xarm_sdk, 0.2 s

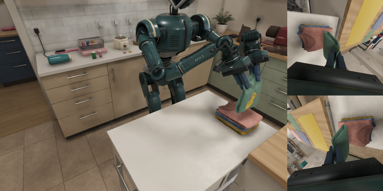R 603 -51 1042, 58 25 -77, -80 -2 -61, 8. L 591 55 1042, 60 -28 -75, 78 -1 62, 8. Base. Camera 892 -726 1402, -71 41 -57, 50 86 0
right.set_servo_cartesian([602.8, -50.6, 1042.3, -141.9, 10.8, -80.0])
right.set_gripper_position(62)
left.set_servo_cartesian([590.6, 55.1, 1041.6, 140.3, 12.2, 79.1])
left.set_gripper_position(63)
base.move(0.0, 0.0, 0.0)

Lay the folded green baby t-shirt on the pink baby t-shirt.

right.set_servo_cartesian([618.4, -49.7, 1040.9, -142.7, 10.7, -80.4])
right.set_gripper_position(40)
left.set_servo_cartesian([606.5, 54.9, 1041.1, 140.7, 12.1, 79.2])
base.move(-0.1, -0.2, 0.0)
